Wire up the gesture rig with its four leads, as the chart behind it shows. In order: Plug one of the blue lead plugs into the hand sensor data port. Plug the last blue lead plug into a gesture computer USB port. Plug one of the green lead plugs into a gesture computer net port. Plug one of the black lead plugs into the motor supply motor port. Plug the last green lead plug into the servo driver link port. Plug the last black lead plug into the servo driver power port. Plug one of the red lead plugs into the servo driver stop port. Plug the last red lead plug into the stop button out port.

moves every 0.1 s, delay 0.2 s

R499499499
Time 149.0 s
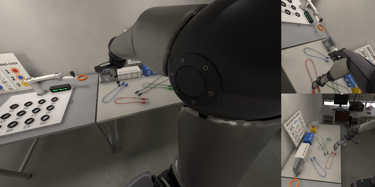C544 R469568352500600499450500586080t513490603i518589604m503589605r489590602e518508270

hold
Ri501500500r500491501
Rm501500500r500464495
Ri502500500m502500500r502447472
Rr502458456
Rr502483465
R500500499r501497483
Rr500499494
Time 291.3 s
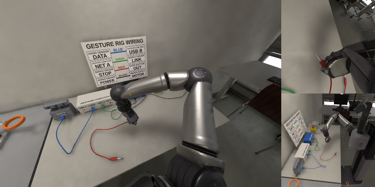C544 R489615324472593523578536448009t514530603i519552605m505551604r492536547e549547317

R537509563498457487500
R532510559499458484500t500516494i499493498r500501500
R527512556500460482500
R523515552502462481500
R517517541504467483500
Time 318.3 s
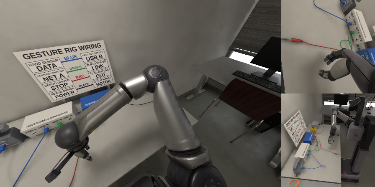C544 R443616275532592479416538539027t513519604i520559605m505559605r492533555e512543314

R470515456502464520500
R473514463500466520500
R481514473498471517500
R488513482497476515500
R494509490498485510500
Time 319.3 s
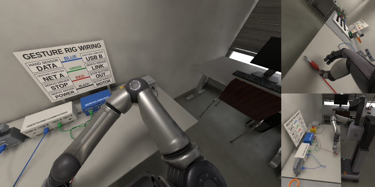C544 R427625253501600495404500473027t513519604i520559605m505559605r492533555e498554312

hold
hold
R499500500
hold
hold
R500500500
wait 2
R500509494500499500500
R501517489500498499500
R501524488500497499500
R501524491
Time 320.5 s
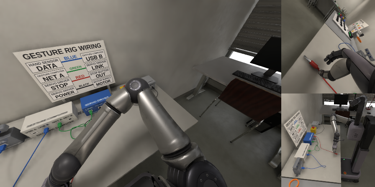C544 R427626253502600495404500473027t513519604i520559605m505559605r492533555e497555312

R501519495
R501512497t500503500i500496500m500496500
R500506498m500495500
Rt500503500i500496500
R499502499t500503500
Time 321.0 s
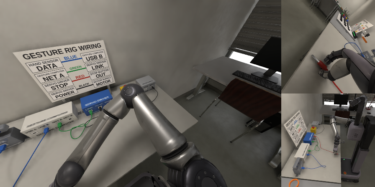C544 R428634250502600494404501471023t513521604i520557605m505557605r492533555e494560311

Rt500504499i500498499m500498499
Rt500501500i500499500m500501500
Rt500502500i500498500m500498500
Rt500508498i499496499m500495498r500501498
Rt501516495i499492498m500491497r500500497
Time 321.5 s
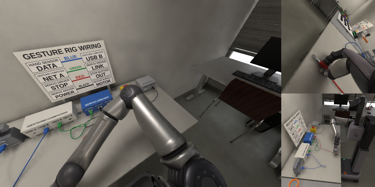C544 R427635250502600495404501471016t513525604i520553605m505553605r492533555e493561311

Rt502517494i499491497m499491496
R500499500m499492497r500500498
R501496499t501516494i498491497m499492497r500500498e502502502
R501492499m500492497r500500498e503497501
R500484499m500491497r500500498e504491500
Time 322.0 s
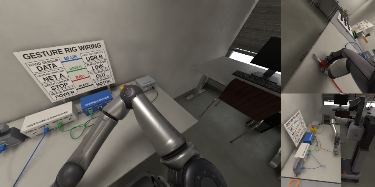C544 R427635250502600495404501471009t513529603i520550604m505550604r492534552e494561312

R499476499t502517494i499491497r500500498
R499470498
R500471498
R501478499r500501499
hold
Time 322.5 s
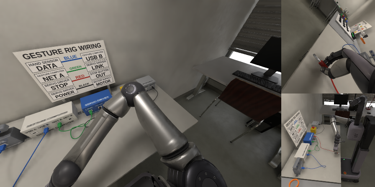C544 R427627250502600495404501471008t513529603i519550605m505549605r492534549e496554311

hold
hold
Rt501517494r500501499
hold
R501497502501505497500
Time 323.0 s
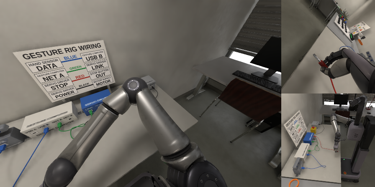C544 R428623250502600495404501471008t513529603i519550605m505549605r492535548e497552311

R502491508502513492500
R507486517502523486500
R512484527502531481500
R519486537500535479500
R525489545498537478500
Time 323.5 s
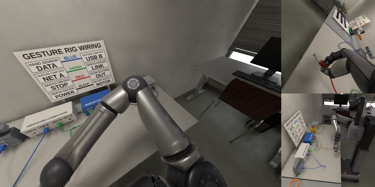C544 R429621252509599495402508483008t513529604i519550605m505549605r492536547e497549309

R529491551496538479500
R532492554494539480500
R534494558493540482500
R536497562492541485500
R538500566493542488500
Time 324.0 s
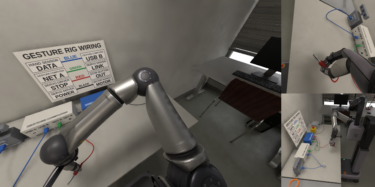C544 R439616271532592480413538533008t513529604i519550605m505549605r492536547e506543312

R541502568493542491500
R542503569495543493500
R542503569497543496500
R542502569501544498500
R543501570505543499500t500517493i499492497m499491495r500501500
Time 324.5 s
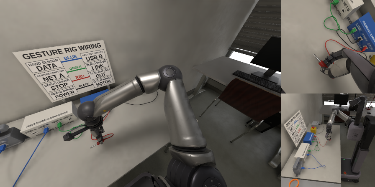C544 R457616300523583449458556572008t513529604i519550605m505549605r492536547e532546319

R542501569509543499500
R541503567512542498500
R539505563515541496500
R536506560517540494500
R533508557519539492500
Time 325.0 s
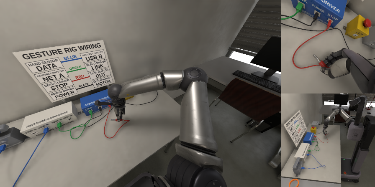C544 R473617326494586449505551586008t513529604i519550605m504549604r492537547e547547317

R529510554520539489500
R525510549519537486500e476499505
R521510543518535484500
R515510534516531484500
R508511524514526485500
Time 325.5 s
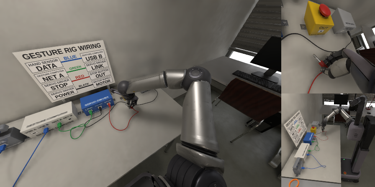C544 R487621351484597479558526577008t513529604i519550605m504549604r492537547e546546317

R502509514510519489500
hold
R499502502
R500500500501501499500
hold
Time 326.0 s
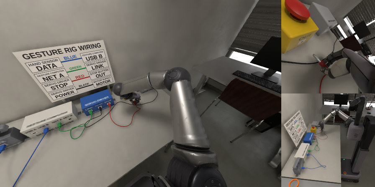C544 R492625362499600500585501553008t513529604i519550605m504549604r492537547e532548320

hold
hold
hold
R499499498
R499498498
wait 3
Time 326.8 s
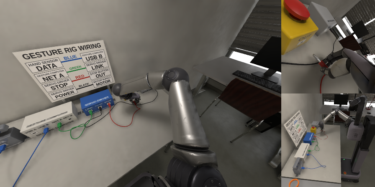C544 R491625362500600500585500553008t513529604i519550605m504549604r492537547e532548320

R494501507502500501500
R489503516503501502500
R486504521503501502500
R486503520503500502500
R490501514
R493499509
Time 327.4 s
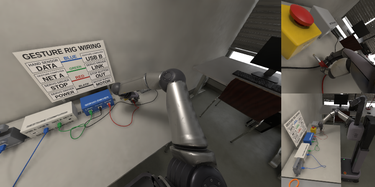C544 R489626366498600502585500552008t513529604i519550605m504549604r492537547e529550320

R496498505
R497498504
R498499503
R499500502
R499499500
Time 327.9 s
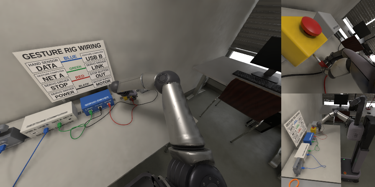C544 R486626371497600504585501553008t513529604i519550605m504549604r492537547e526552321

R498498499
R498496499
R497496499
R498497500
R499499501
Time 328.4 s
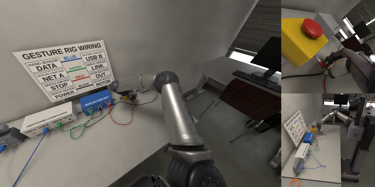C544 R485626371497600504585501553008t513529604i519550605m504549604r492537547e525552321

R499500503
R498501503
R498500502
hold
hold
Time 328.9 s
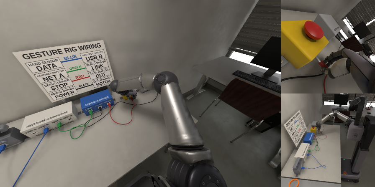C544 R485626373497600504585500553008t513529604i519550605m504549604r492537547e524553321

hold
R498498500t501521491i499490497m500490496
R496497502t501522490i499490496m500490495
R495499504t501523490i498488496m500488495
R495500505m500488494
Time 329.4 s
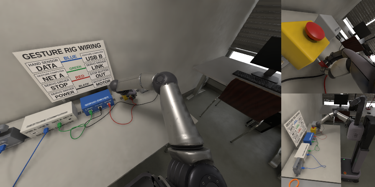C544 R485626373497600504585500553008t513529603i520550605m505549605r492537547e524553321

R493500506500500500500
R492500507
R492499507
R493497507
R493498508
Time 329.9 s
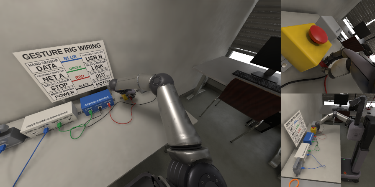C544 R483626376498600503586500552008t511529603i519550605m506549605r492537547e520555321

R493499509
R492500509
R491500509t507522490i499488495
R491499508
R492499507
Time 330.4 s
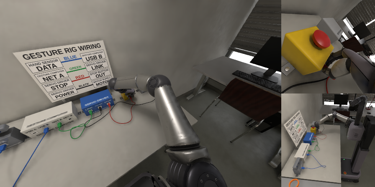C544 R481626378498600503586500552007t509530603i519550605m506549605r492537547e518557322

R493499506
R494499504t507522490m498487494
R496500501
R499500497
R501500494
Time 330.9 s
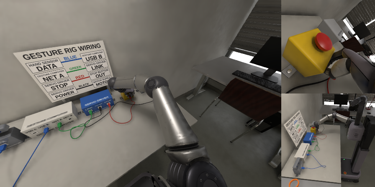C544 R480626380498600503586500552007t509530603i520550605m504549605r492537547e516558322

R502500493t505522490m501488494
R502500493
hold
hold
hold
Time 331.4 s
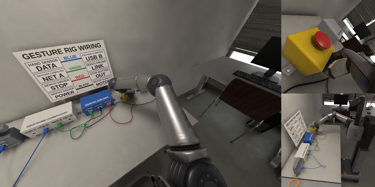C544 R482626377497600504585500552007t512530603i521550605m506549605r492537547e520556321

R500500498t503526488i497485494m498486493
R499500499t503524488i497486494m498487493
R499500499t501509497i499495498m499495498
Rt500499500i500501500m501501500
Rt500498500i500502500m501502500
Rt500497500i500503500m500503500
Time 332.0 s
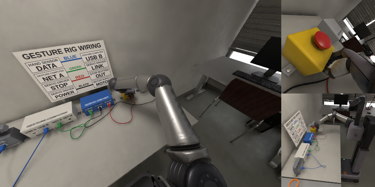C544 R482626378497600504585500552008t512529603i521551605m506550605r492537547e519556321

Rt500496500i500504500m500504500
R500499499t501491501i499508500m500509500r500498503
Ri499506500m499507500r500498505
Rr500498506
Rm499501500r500499505
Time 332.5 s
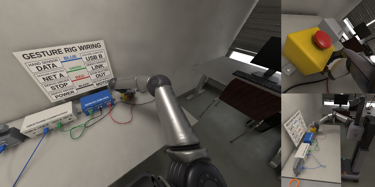C544 R482626378497600504585501552023t512522604i521558605m507558605r492535549e519556321

R500498499
R500495498r500500502
R500491496
R501486495
R502482493
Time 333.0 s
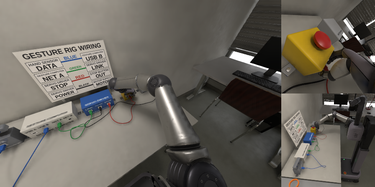C544 R482625378497600504585501552029t513519604i520560605m505560605r492534555e519556321

R506477488
R510473481500501500500
R517469470
R522466460t500496500i500505500m500504500
R525466457500501500500t500487500i500513500m500513500
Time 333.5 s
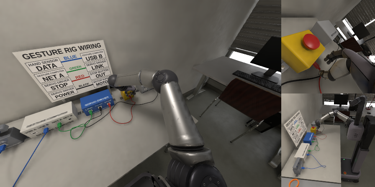C544 R484617373497600504585501552029t513519604i520560605m505560605r492534555e523551320

R524469458t500479500i500520500m500520500
R520474463500502500500t500475499i500523499m500524500
R515480469
R509487480
Ri499502499
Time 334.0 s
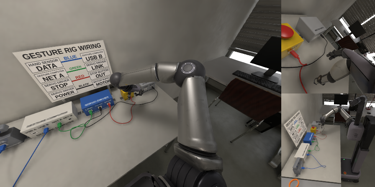C544 R493605357496600505586501551078t512494604i520585605m505585606r492534555e539539315

hold
Ri500501500
hold
hold
hold
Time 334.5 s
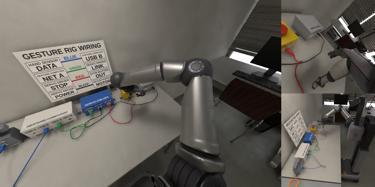C544 R495603354497600504586501550080t512489603i520590604m505589605r492534555e542537313

hold
hold
hold
hold
hold
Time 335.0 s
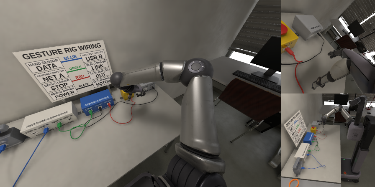C544 R495603354497600504586501550080t512489603i520589604m505589605r492534555e542537313

hold
hold
hold
hold
hold
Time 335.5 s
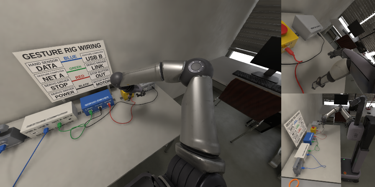C544 R495603354497600504586501550080t512489603i520589604m505589605r492534555e542537313

done
